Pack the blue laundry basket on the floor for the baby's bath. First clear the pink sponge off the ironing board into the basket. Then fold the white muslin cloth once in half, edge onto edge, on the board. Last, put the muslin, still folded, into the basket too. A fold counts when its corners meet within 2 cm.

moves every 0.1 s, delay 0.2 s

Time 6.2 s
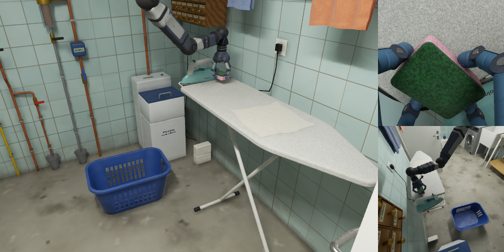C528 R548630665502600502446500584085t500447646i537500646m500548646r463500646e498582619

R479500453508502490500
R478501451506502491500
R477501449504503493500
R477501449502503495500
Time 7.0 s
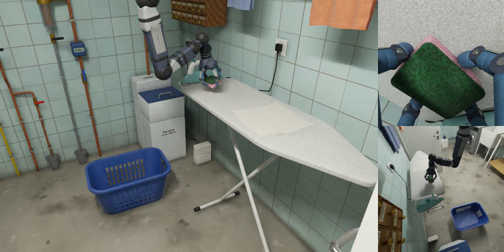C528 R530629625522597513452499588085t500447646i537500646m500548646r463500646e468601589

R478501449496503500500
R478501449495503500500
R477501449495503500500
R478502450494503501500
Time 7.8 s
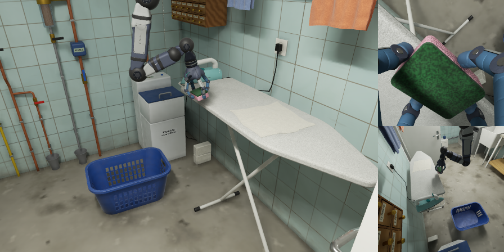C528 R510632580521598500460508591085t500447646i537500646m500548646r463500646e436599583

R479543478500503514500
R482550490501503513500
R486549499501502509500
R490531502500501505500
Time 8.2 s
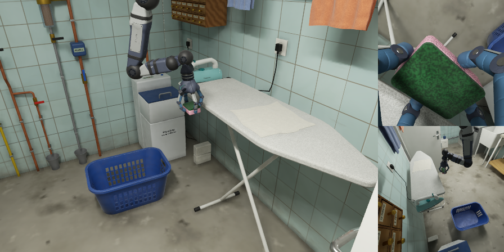C528 R501646570506600499462503593085t500447646i537500646m500548646r463500646e434598588

R496511501
Ri489501497m500487497r511501497
hold
hold
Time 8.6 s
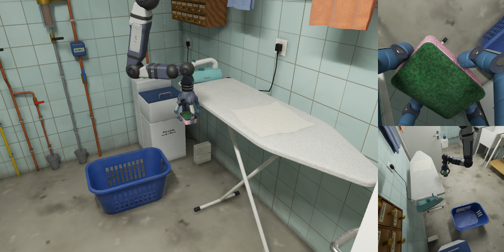C528 R498657571500600500464500593085t500447646i537500646m500548646r463500646e433598589

B498503500
B495508500
B491514500
B488520500
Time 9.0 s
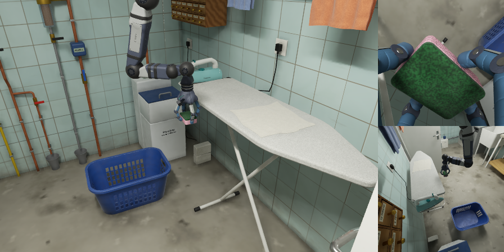C528 R496657571500600500464500593084t500448646i537500646m500548646r463500646e432598589

B484526500
B481531500
B477536500
B474540500
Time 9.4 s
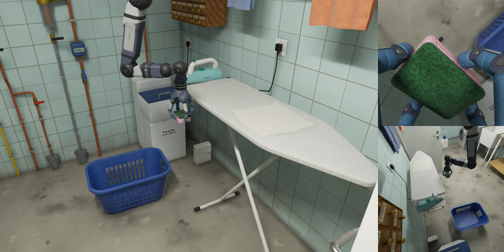C528 R486657578500600500464500593084t500447646i537500646m500548646r463500646e422598596

B472544500
B470548500
B467552500
B465556500
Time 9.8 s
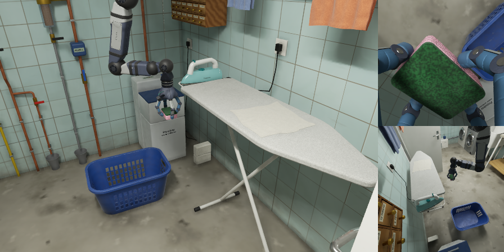C528 R467657589500600500464500593084t500448646i537500646m500548646r463500646e403598607

B464558500
B463560500
B462561500
B461562500
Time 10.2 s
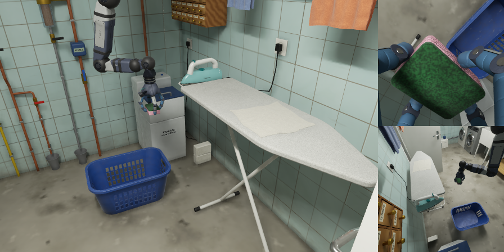C528 R445657602500600500464500593084t500448646i537500646m500548646r463500646e384598618

B460563500
B460563500
B461562500
B462560501
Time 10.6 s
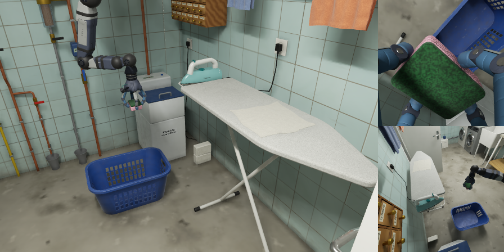C528 R414657620500600500464500593084t500448646i537500646m500548646r463500646e350598638

B463558501
B465556500
B467554500
B469550500
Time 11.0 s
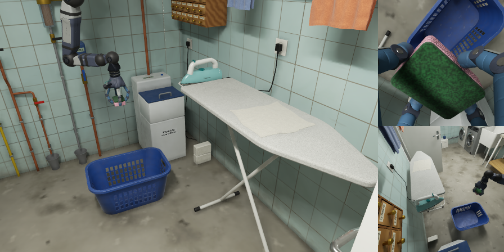C528 R392657633500600500463500593084t500448646i537500646m500548646r463500646e331598649

B471546500
B473542500
B476538500
B479533500
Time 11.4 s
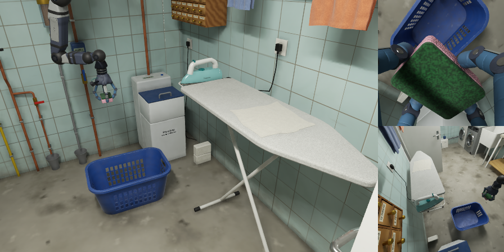C528 R368657647500600500463500593084t500448646i537500646m500548646r463500646e304598665

B483528500
B486522500
B490516500
B493511500
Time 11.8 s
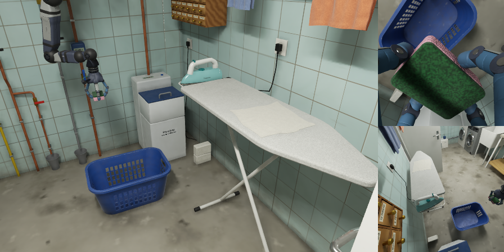C528 R357657654500600500464500593084t500447646i537500646m500548646r463500646e294598671

hold
hold
hold
hold
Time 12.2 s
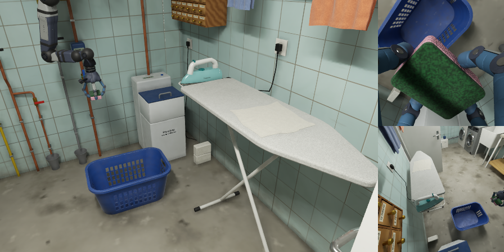C528 R353657656500600500464500593084t500447646i537500646m500548646r463500646e288598674

hold
hold
R500503500e500503500
R500508500e500508500
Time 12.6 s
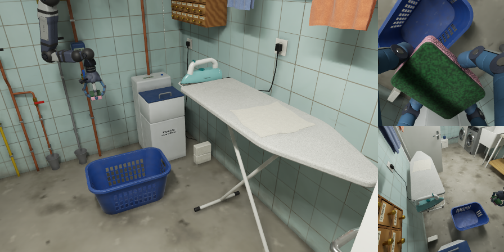C528 R353657656500600500464500593084t500447646i537500646m500548646r463500646e289598674

R500512500e500513500
R500516500e500517500
R500520500e500520500
R500524500e500521500
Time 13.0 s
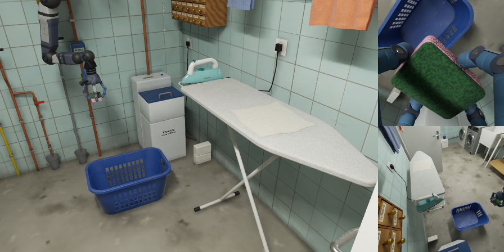C528 R353662656500600500464500593084t500447646i537500646m500548646r463500646e289603674

R500526500e500521500
R500524500e500521500
R500521500e500521500
R500520500e500521500
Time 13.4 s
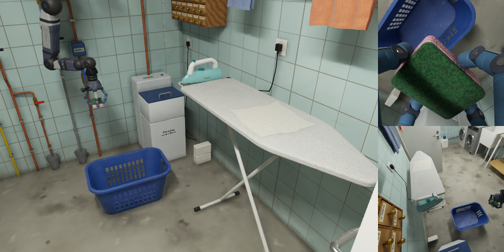C528 R353672656500600500463500593084t500448646i537500646m500548646r463500646e289612674

R500521500e500521500
R500522500e500521500
R500520500e500521500
R500521500e500521500
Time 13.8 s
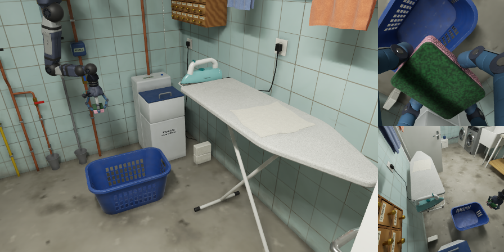C528 R353680656500600500464500593084t500448646i537500646m500548646r463500646e289619674

R500520500e500521500
R500521500e500521500
R500521500e500521500
R500522500e500521500
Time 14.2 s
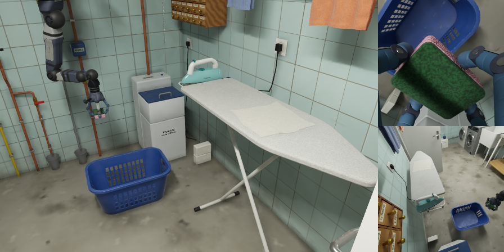C528 R353690656500600500464500593084t500448646i537500646m500548646r463500646e289630674

R500520500e500521500
R500521500e500521500
R500520500e500521500
R500520500e500521500
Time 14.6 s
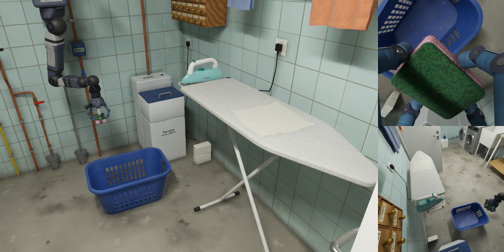C528 R353699656500600500464500593084t500448646i537500646m500548646r463500646e289639674

R500520500e500521500
R500521500e500521500
R500521500e500521500
R500521500e500521500
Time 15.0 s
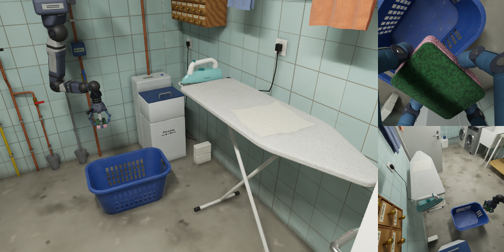C528 R353707656500600500464500593084t500447646i537500646m500548646r463500646e289646674

R500521500i490501498m501487498r510501498e500521500
R500521500e500521500
R500521500e500521500
R500519500e500521500
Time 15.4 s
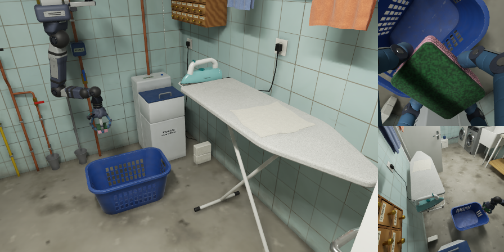C528 R353717656500600500464500593084t500448646i538500646m500548646r463500646e288657674

R500516500e500521500
R500511500e500517500
R500507500e500510500
hold
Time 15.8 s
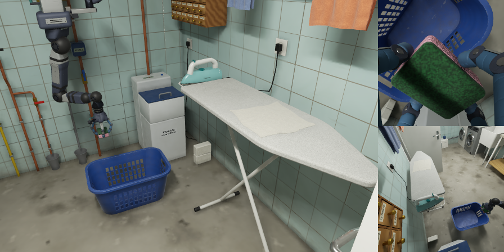C528 R353724656500600500464500593084t500448646i538500646m501548646r463500646e288666674

hold
hold
R500502500
R500505500e500505500
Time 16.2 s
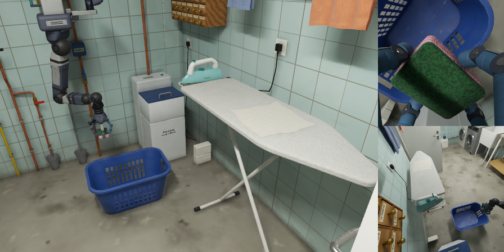C528 R353725656500600500464500593084t500448646i538500646m501548646r463500646e289666674

R500510500e500510500
R500514500e500515500
R500518500e500518500
R500522500e500520500
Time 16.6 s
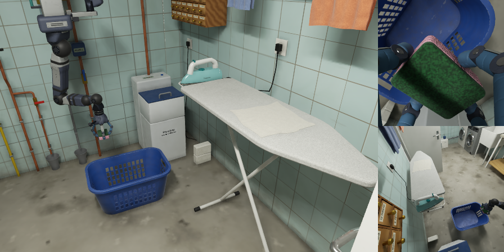C528 R353729656500600500464500593084t500448646i538500646m501548646r463500646e289670674

R500525500e500521500
R500526500e500521500
R500523500e500521500
R500520500e500521500
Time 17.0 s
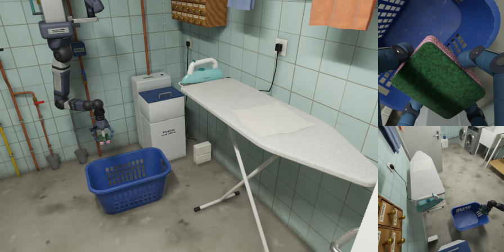C528 R353739656500600500463500593084t500448646i538500646m501548646r463500646e289679674

R500520500e500521500
R500521500e500521500
R500522500e500521500
R500521500e500521500
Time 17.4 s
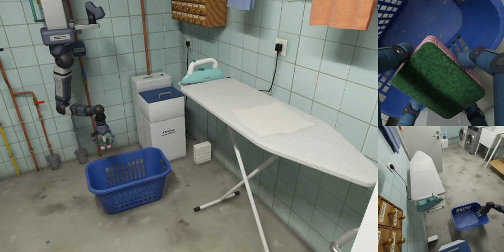C528 R353747656500600500464500593084t500448646i538500646m501548646r463500646e289686674

R500521500i489502497m499487498e500521500
R500520500e500521500
R500520500e500521500
R500521500e500521500
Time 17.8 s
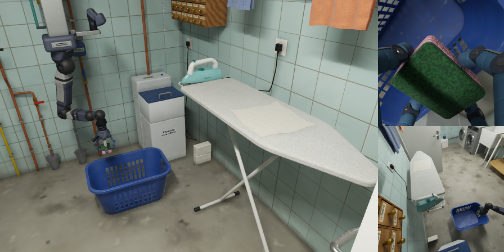C528 R353757656500600500464500593084t500448646i538500646m500548646r463500646e289697674

R500521500e500521500
R500521500e500521500
R500520500e500521500
R500521500e500521500
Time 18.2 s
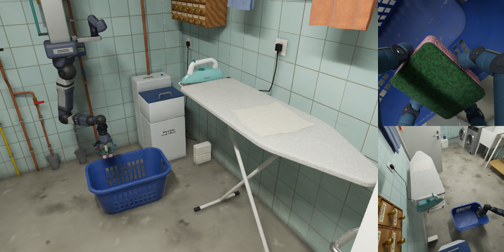C528 R353766656500600500464500593084t500448646i537500646m500548646r463500646e289706674

R500521500e500521500
R500521500e500521500
R500520500e500521500
R500521500e500521500
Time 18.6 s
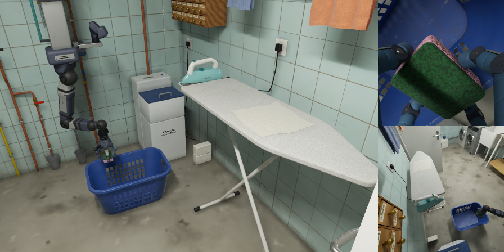C528 R353774656500600500464500593084t500448646i537500646m500548646r463500646e289713674

R500521500e500521500
R500521500e500521500
R500521500e500521500
R500521500e500521500
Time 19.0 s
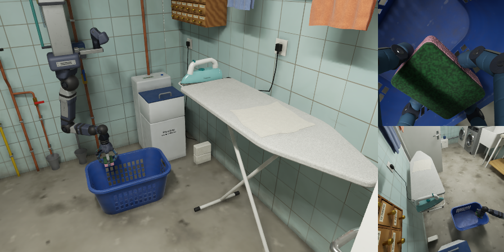C528 R353784656500600500464500593084t500448646i537500646m500548646r463500646e289724674

R500519500e500521500
R500514500e500521500
R500510500e500515500
R500506500e500507500
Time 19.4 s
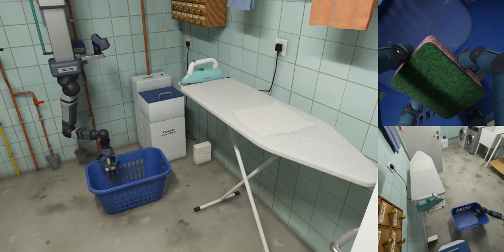C528 R353792656500600500464500593084t500448646i537500646m500548646r463500646e289733674

R500502500
Ri489500497m501487497
hold
hold
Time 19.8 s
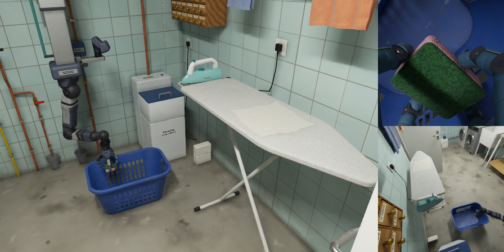C528 R353793656500600500464500593084t500448646i537500646m500548646r463500646e289735674

R500524498
R500547497
R500557496
R500556496
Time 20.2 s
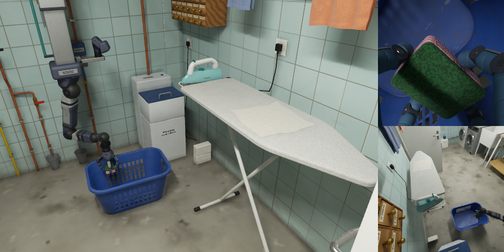C528 R353803656500600500463500593083t500448646i537499646m500547645r463500646e289735675

R500556495
R500556496
R500556497
R500554496
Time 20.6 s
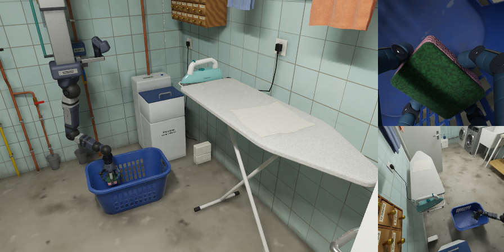C528 R353827654499600500463500593083t500448646i537499646m500547645r463500646e296737673

R500545497
R500534498
R499525499
R499520499
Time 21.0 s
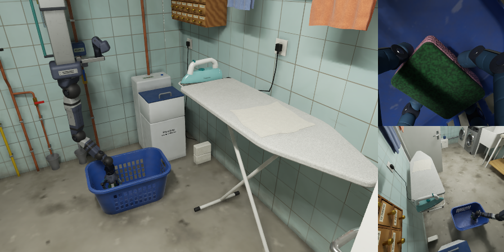C528 R354845653500600500463500593083t500448646i537499646m500547645r463500646e305738670

R500518499
R500518500i489502498m500488498r511500497
R500518500
R500517500
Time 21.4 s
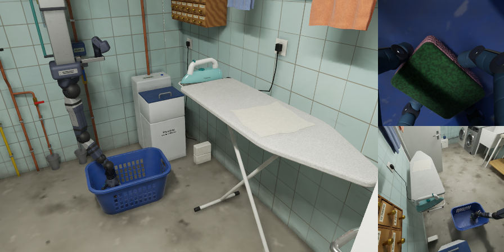C528 R353855652500600500463500593083t500448646i537499646m500547645r463500646e316738666

R500510500
hold
hold
hold
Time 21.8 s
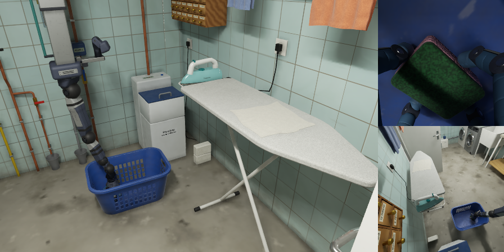C528 R354860652500600500464500593084t500448646i537500646m500547645r463499646e325737663

Rt500505499i492501498m500491499r508501498
Rt500502500i497500500m500497500r503500500
Rt500499500i501500500m500501500r499500500
hold
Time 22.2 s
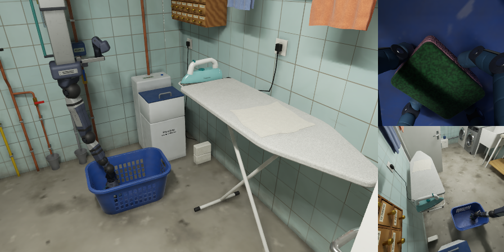C528 R353860652500600500464500593085t500447646i537500646m500548646r463500646e324737663

Rt500499500i501500500r499500500
Ri501500500m500500499r499500500
Rt500497500i503500500m500502500r497500500
Rt500493500i509500500m500507500r491500500
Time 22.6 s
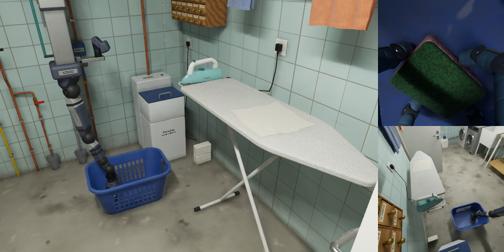C528 R353860652500600500463500593088t500446646i539500647m500550646r461500646e324737663

Rt500491500i515500500m500510501r484500500
Rt500491500i518500500m500510501r482500500
Rt500496500i514500500m500506501
Rt500499500m500502500
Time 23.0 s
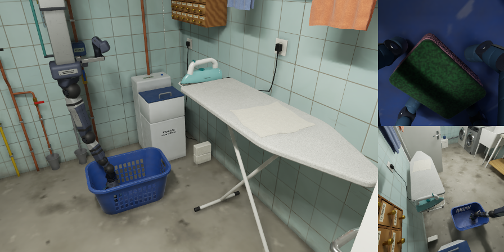C528 R353860652500600500463500593104t500438646i550500647m500557646r450500647e324737663

Rt500502500
Rt500503500
Rt500503500
hold
